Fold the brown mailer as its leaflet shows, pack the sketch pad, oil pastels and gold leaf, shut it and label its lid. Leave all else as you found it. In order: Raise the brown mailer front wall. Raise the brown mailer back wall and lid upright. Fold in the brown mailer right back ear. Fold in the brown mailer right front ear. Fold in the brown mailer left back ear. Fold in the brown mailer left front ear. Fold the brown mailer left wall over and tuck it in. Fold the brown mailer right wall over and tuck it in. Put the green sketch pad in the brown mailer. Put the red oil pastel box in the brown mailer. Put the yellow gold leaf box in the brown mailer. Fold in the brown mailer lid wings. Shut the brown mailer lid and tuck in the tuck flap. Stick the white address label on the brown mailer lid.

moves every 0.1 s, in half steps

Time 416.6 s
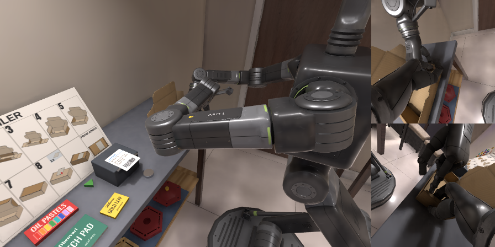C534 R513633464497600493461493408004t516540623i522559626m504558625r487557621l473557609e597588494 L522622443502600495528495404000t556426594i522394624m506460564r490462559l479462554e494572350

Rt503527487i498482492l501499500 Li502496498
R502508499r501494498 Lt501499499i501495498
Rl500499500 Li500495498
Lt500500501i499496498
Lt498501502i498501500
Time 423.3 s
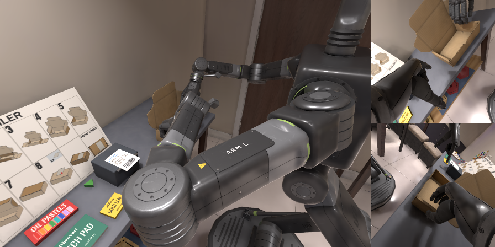C534 R514620464497600494461493408029t515525624i521569625m504569625r487570622l473572609e597584497 L496613388501600501564500423072t515512623i515394624m506457574r490460566l478461560e498563290

R515474517497506502500 L442500406498480501500
R520482528495510504500 L442502406500480500500
R525490531494512502500 L442502406500480500500
R526490533494512502500 L439500406500480500500
R523492528494510502500 L440500407498480501500
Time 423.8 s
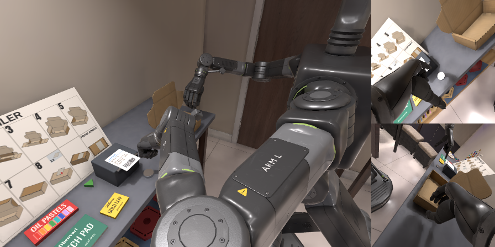C534 R518616470495599490455489412029t515525624i521569625m504569625r487570622l473572609e604582499 L481613366500600500576500435072t515512623i515394624m506457574r490460566l478461560e511556271

R518492524495510504500 L443500408500480500500
R513496515 L443500408500480500500
L441502405500480500500
L435508407500482500500
L428516414500486500500
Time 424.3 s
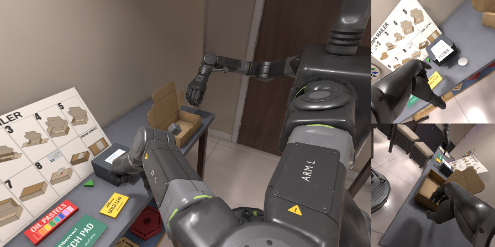C534 R521615473493599488451486414029t515525624i521569625m504569625r487570622l473572609e609582500 L467614343501600500585500447072t515512623i515394624m506457574r490460566l478461560e523551261

L423524425500488500500
L421526429498490501500
L421526431498492501500
L421524429498492501500
L421524429500492500500
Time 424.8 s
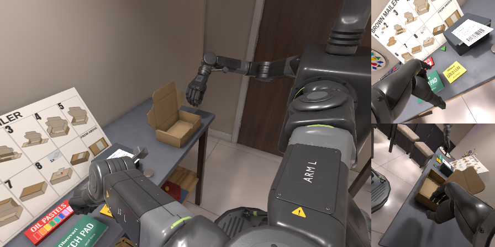C534 R521615473493599488451486414029t515525624i521569625m504569625r487570622l473572609e609582500 L448620326501600500589499454072t515512623i515394624m506457574r490460566l478461560e523552261

L421524429500492500500
L432528440498494501500
L453536462500496503500
L475532483
L492518496
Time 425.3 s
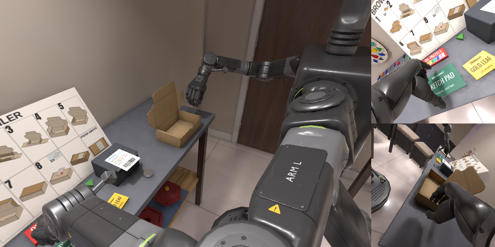C534 R520615473493599488451486414029t515525624i521569625m504569625r487570622l473572609e609582500 L434628314501600500591499458072t515512623i515394624m506457574r490460566l478461560e519555264

hold
hold
hold
hold
hold
R502498503 L502496503
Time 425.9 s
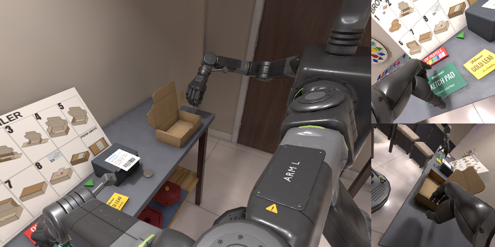C534 R520615473493599488451486414029t515525624i521569625m504569625r487570622l473572609e609582500 L434629314500600500591500458072t515512623i515394624m506457574r490460566l478461560e519555264

L504496505
R504498502
hold
hold
hold
L501502502
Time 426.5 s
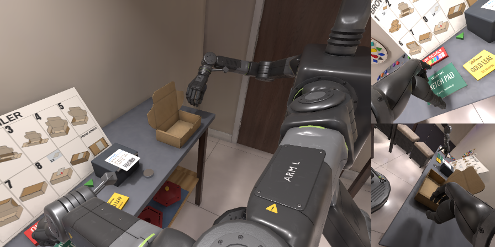C534 R521615473493599488451486414029t515525624i521569625m504569625r487570622l473572609e609582500 L434629314500600500591500458072t515512623i515394624m506457574r490460566l478461560e519555264

L500508503
L498516504
L499518506e489500508
L501520504
L501516504
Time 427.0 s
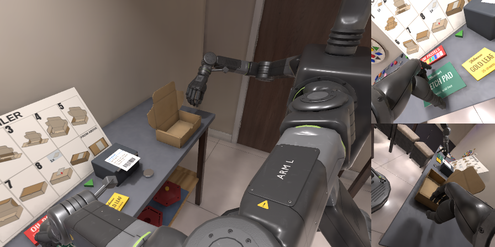C534 R521615473493599488451486414029t515525624i521569625m504569625r487570622l473572609e609582500 L434633315500600500591500458072t515512623i515394624m506457574r490460566l478461560e517556266

L501520502
L503518500
L503516500
L501508502
hold
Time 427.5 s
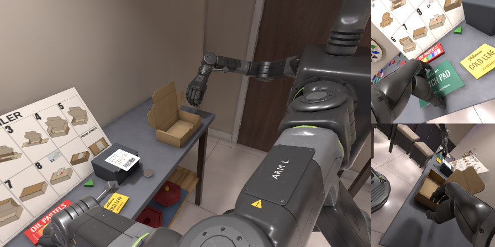C534 R521615473493599488451486414029t515525624i521569625m504569625r487570622l473572609e609582500 L434637315500600500591500458072t515512623i515394624m506457574r490460566l478461560e516557267

hold
L503498500
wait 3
Lt500497501i500503501
Lt500495501i500505501
hold
Lt500496501i500506501
Lt500493501i500508501
hold
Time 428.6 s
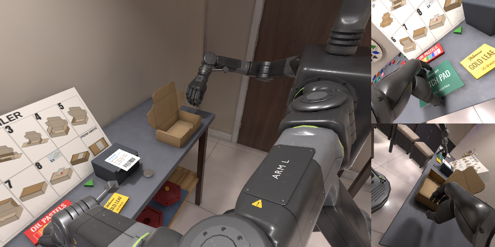C534 R521615473493599488451486414029t515525624i521569625m504569625r487570622l473572609e609582500 L434637315500600500591500458063t515507624i515401625m506457574r490460566l478461560e516557267

Li500507500
Lt500499500i500502500
L502498499t500491502i500510502m500500499r500500499l501500499
L502492499t501482502i501518502m500500497r500500497l501500497
L502486499t501476501i502524501
L500478500i501523501m500500497r500500497l500500497
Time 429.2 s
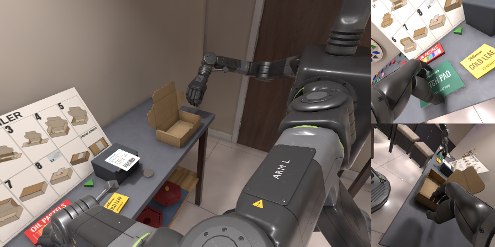C534 R521615473493599488451486414029t515525624i521569625m504569625r487570622l473572609e609582500 L434636315500600500591500458057t515503625i515405626m506457571r490460564l479460557e516557266

L501472502m500500497r500500497
L504470502m500500497r500500497l500500498
L508472501t500478501m501500497r500500497l501499498
L508472501
L508472501m500500497r500499497l500499498
